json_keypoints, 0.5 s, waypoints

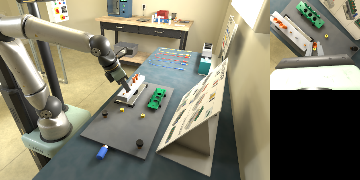R 401 128 143, 32 34 -88, 73 -68 1, 13. Camera 662 -438 529, -31 78 -54, 92 38 2
{"arm": {"points": [362.1, 87.5, 249.2, 389.1, 139.4, 143.1, 413.1, 116.9, 143.3]}}

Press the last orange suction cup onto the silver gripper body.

{"arm": {"points": [339.0, 195.2, 244.5, 357.6, 250.6, 138.7, 381.2, 235.8, 138.8]}}
